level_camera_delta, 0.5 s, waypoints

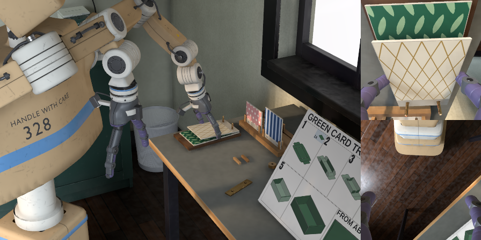R -132 702 1167, 0 100 0, 47 0 88, 126, tips 0 -74 146, 0 74 147. L 81 984 1807, 28 94 16, -48 -1 88, 94, tips 0 58 146, 0 -52 146. Base. Camera 1015, -1 46 89, 100 2 0

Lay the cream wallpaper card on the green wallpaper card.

R500500500500500500500 L500500500500500500503t500502500i500498500 B500500500
